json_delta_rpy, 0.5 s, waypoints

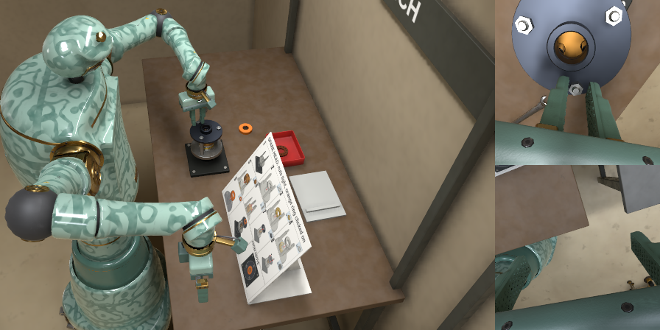R 330 -465 319, 0 0 -100, 0 -100 0, 110. L 353 213 161, 0 0 -100, -96 -29 0, 20. Base. Camera 322 -1011 1290, 12 66 -74, 99 -12 5

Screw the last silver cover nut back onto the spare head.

{"right": {"position": {"x": 0.0, "y": 0.0, "z": 0.1}}, "left": {"position": {"x": 1.0, "y": 0.5, "z": 0.5}, "rotation": {"roll": 0.3, "pitch": -0.1, "yaw": 66.7}}, "base": {"forward": 0.0, "left": 0.1, "turn_left": 0.0}}
